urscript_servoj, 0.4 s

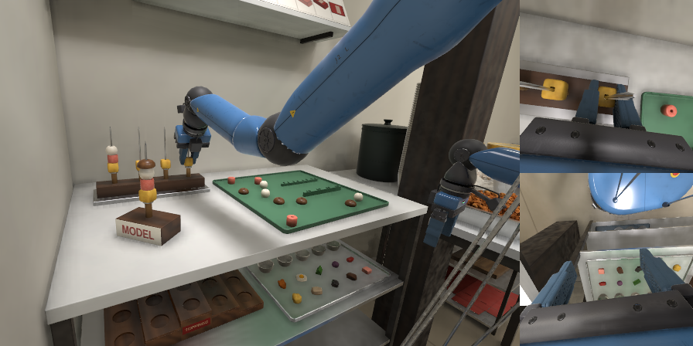R joints 5 -44 141 0 -94 -5, 192 -224 816, 7 0 -100, 0 100 0, 94. L joints 2 40 66 6 -72 169, 783 222 940, 57 -8 -82, -14 -99 0, 25. Torso joints 657. Camera -2 560 1129, 75 -61 -26, -62 -78 6
servoj([0.0885, -0.7632, 2.4686, 0.0069, -1.6340, -0.0905]) # right
rq_move(0) # right
servoj([0.0426, 0.7024, 1.1567, 0.1117, -1.2587, 2.9526]) # left
rq_move(188) # left
set_torso([0.657])

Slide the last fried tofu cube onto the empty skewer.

servoj([0.0425, 0.7026, 1.1554, 0.1116, -1.2578, 2.9526]) # left
rq_move(153) # left
